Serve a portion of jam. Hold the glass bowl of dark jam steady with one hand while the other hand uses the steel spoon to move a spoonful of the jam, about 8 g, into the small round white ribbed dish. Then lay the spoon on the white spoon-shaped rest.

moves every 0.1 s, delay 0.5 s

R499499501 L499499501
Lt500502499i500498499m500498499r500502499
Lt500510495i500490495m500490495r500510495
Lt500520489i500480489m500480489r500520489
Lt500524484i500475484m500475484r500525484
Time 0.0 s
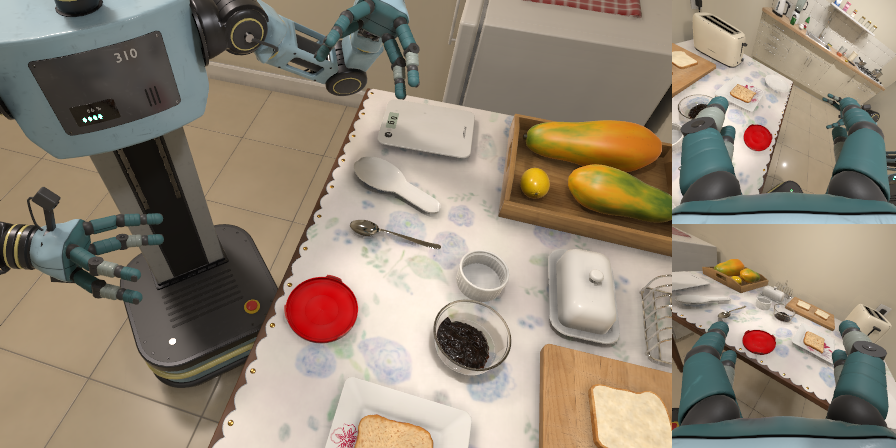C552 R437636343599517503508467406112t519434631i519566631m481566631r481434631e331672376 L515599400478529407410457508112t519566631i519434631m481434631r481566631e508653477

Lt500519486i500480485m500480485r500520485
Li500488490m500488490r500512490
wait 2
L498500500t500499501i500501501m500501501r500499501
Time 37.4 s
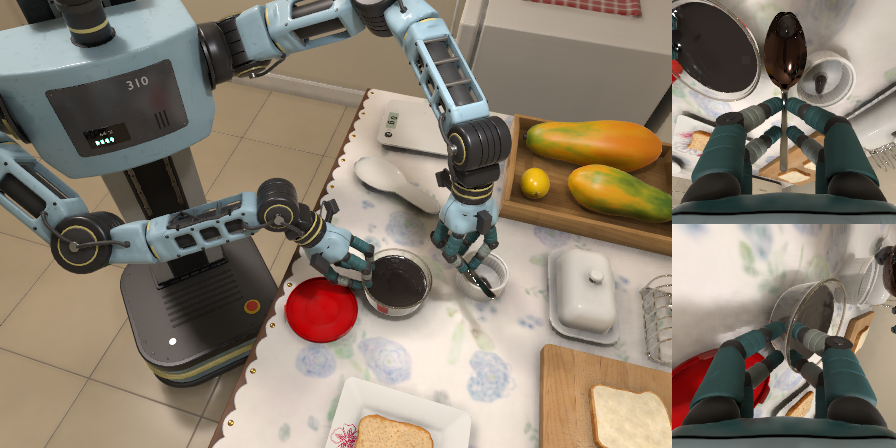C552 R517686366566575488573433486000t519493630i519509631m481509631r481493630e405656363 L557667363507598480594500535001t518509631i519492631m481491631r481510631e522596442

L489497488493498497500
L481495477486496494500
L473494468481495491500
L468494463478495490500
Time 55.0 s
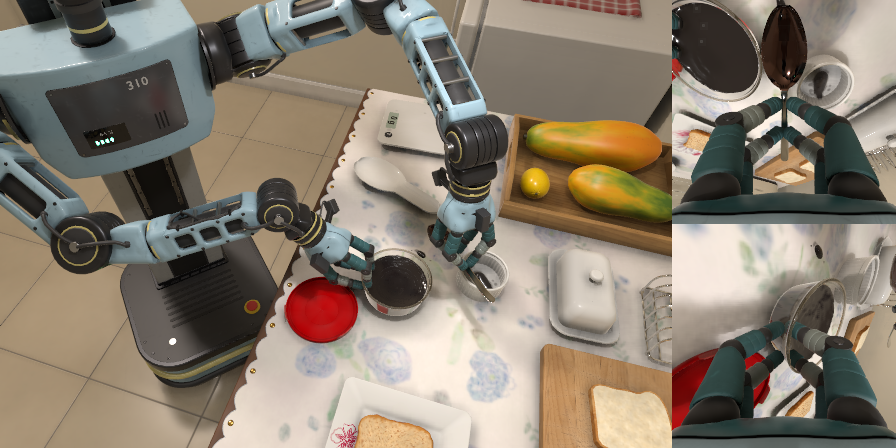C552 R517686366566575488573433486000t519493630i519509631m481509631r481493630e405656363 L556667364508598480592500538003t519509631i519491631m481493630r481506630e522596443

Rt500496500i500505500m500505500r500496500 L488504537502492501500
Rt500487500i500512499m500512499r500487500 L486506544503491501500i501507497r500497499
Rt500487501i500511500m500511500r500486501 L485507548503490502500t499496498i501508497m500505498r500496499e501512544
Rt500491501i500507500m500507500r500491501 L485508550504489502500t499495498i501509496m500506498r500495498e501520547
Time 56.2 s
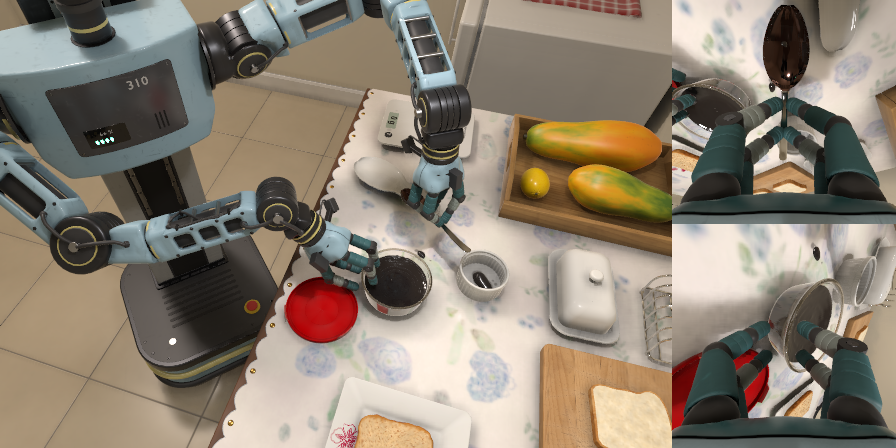C552 R516685367566574488573433486027t519478631i519521631m481521631r481478631e405656363 L549671392509599487582500557002t518509631i519492631m481494630r481506630e522604471

R455476496 L488512543503493503500
R447478494 L489510536503494502500
R442479492e465508474 L491507527502496502500
R441480492 L493505520502497501500
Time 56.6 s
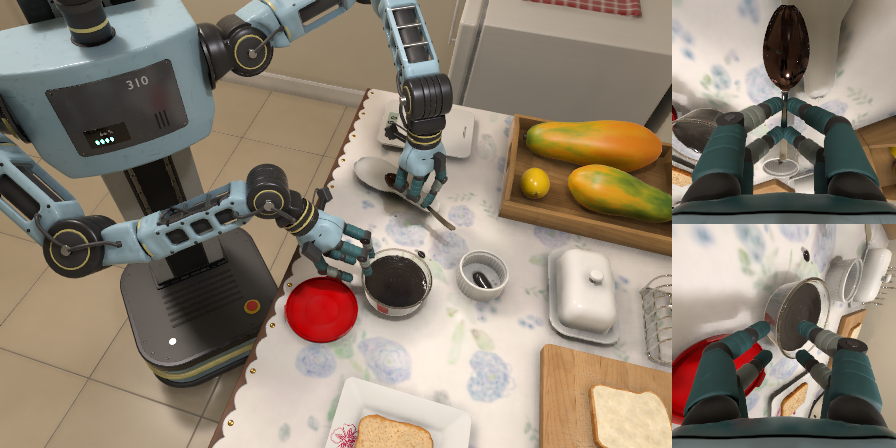C552 R514678367566574488573433486027t519478631i519521631m481521631r481478631e403655360 L545675404508599490577500563001t518509631i519492631m481494630r481506629e517600482

R441480492 Lt500494498i501510495m500507497r500493497
R444481493 L498501506t500496499i501506497m500503499r500497499
R453484494 Lt500497499i501505498m500502499r500498499
R464488496 Li501505498
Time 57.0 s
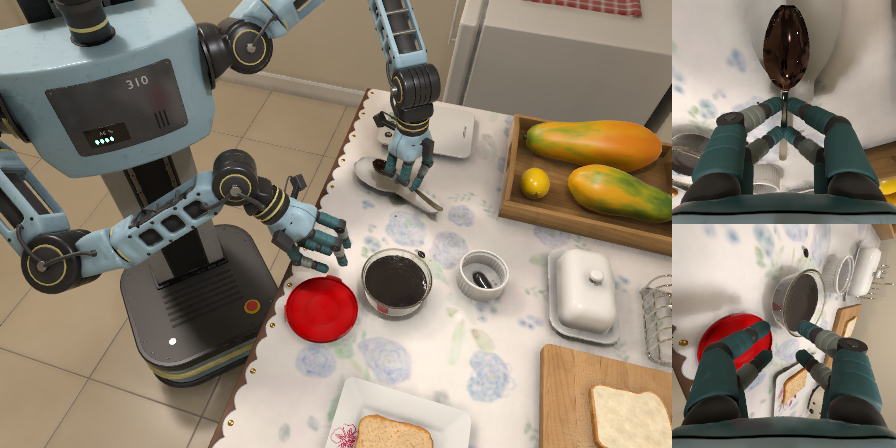C552 R500669366566574488572432486027t519478631i519521631m481521631r481478631e395658354 L540680421505600494571500570001t518509631i519492631m481494630r481506629e509592487

R478493498 Li501505498
Li501506498
hold
hold
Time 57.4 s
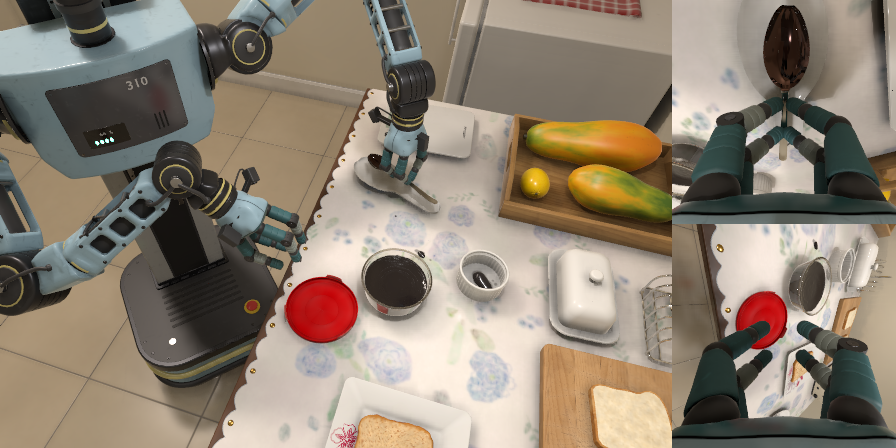C552 R481662364567574488572432486027t519478631i519521631m481521631r481478631e383660346 L539682426504600496569500572002t518509631i519492631m481494630r481506630e507590489

hold
hold
hold
hold
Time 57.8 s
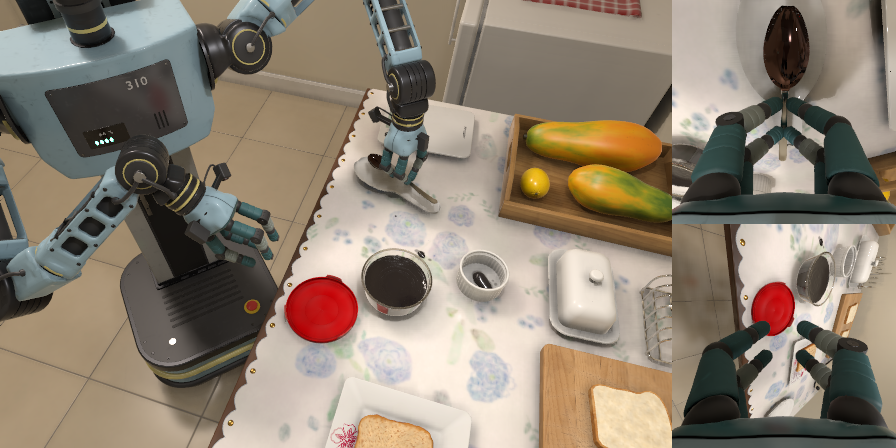C552 R472659362566574488573433486027t519478631i519521631m481521631r481478631e377661344 L539682426504600496569500572002t518510631i519491631m481493630r481506630e507590489

hold
hold
hold
hold
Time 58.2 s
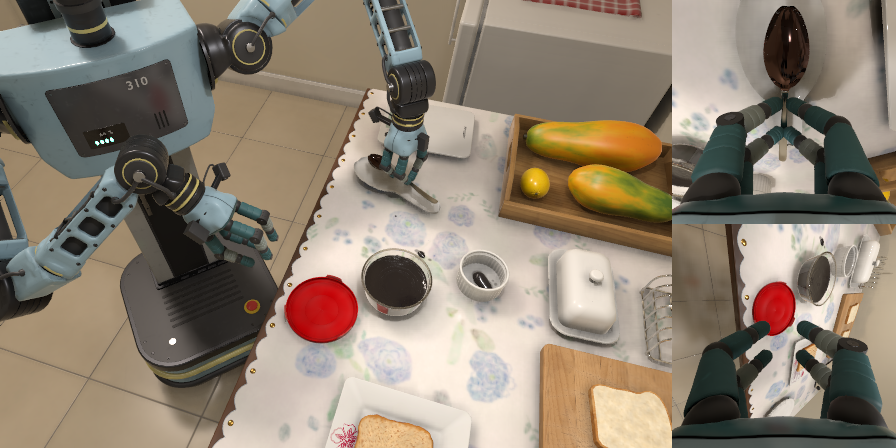C552 R472659362566574488573433486027t519478631i519521631m481521631r481478631e377661344 L539682426504600496569500572002t518509631i519491631m481493630r481506630e507590489

hold
hold
hold
hold
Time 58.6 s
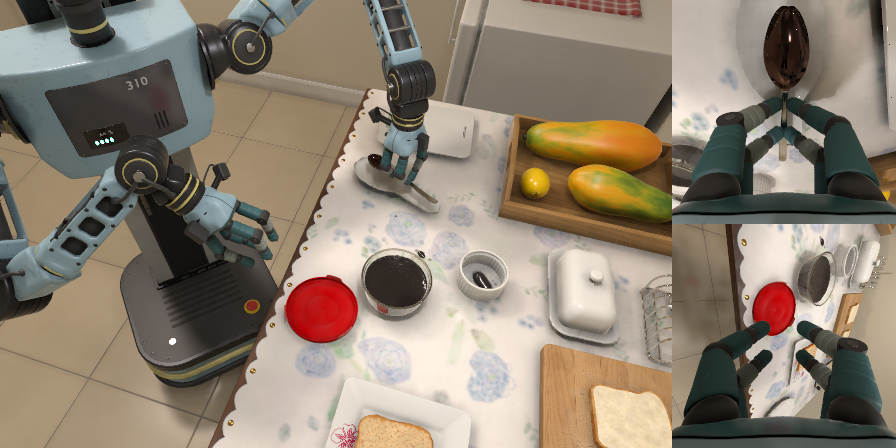C552 R472659362566574488573433486027t519478631i519521631m481521631r481478631e377661344 L539682426504600496569500572002t518509631i519491631m481493630r481506630e507590489

hold
hold
hold
hold
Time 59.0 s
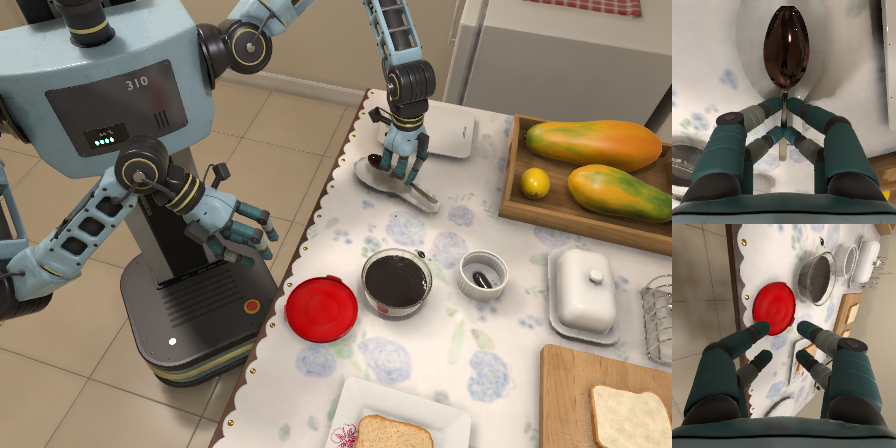C552 R472659362566574488573433486027t519478631i519521631m481521631r481478631e377661344 L539682426504600496569500572002t518509631i519491631m481493630r481506630e507590489

hold
hold
hold
hold
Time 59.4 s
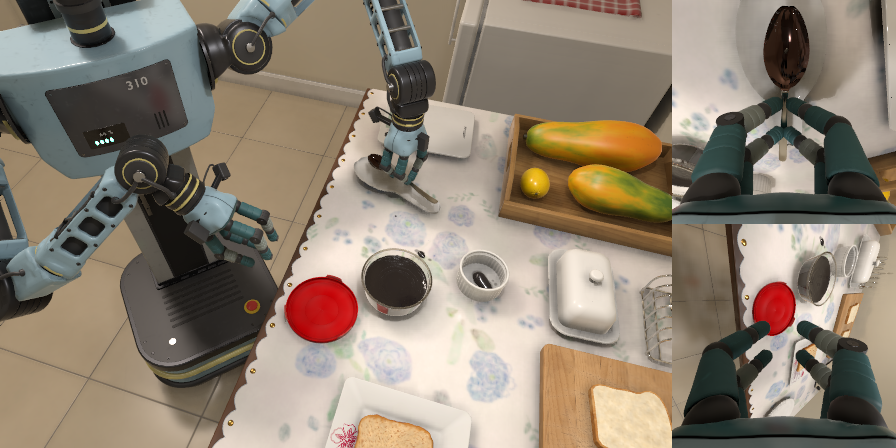C552 R472659362566574488573433486027t519478631i519521631m481521631r481478631e377661344 L539682426504600496569500572002t518509631i519491631m481493630r481506630e507590489

hold
hold
hold
hold
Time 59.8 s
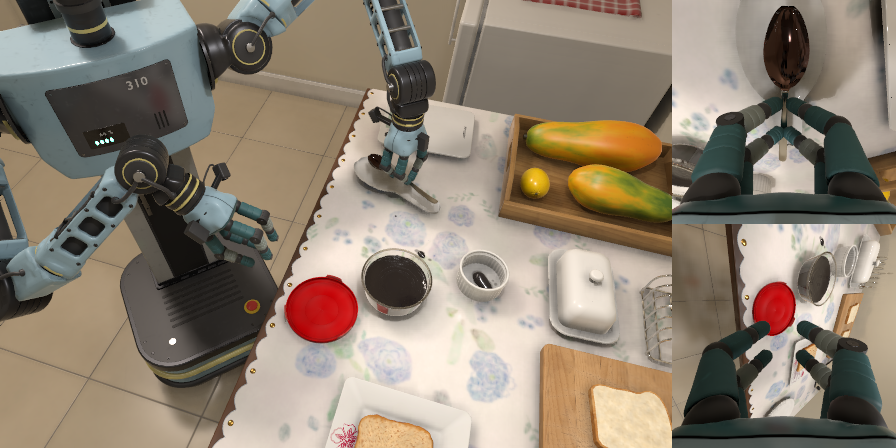C552 R472659362566574488573433486027t519478631i519521631m481521631r481478631e377661344 L539682426504600496569500572002t518509631i519491631m481493630r481506630e507590489

L498502500500499500500
L498505500500498500500
L498509500
L498512500500497500500
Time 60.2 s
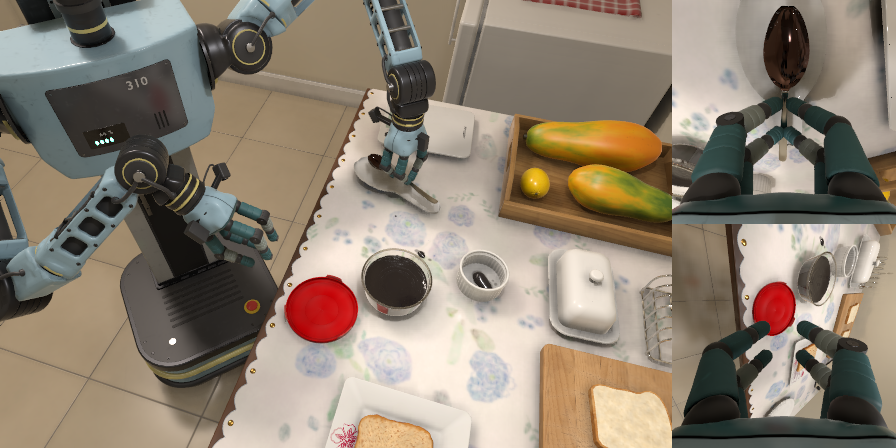C552 R472659362566574488573433486027t519478631i519521631m481521631r481478631e377661344 L539682426504600496569500572002t518509631i519491631m481493630r481506630e507590489

L498512500
L499510500
L499507500
L499505501
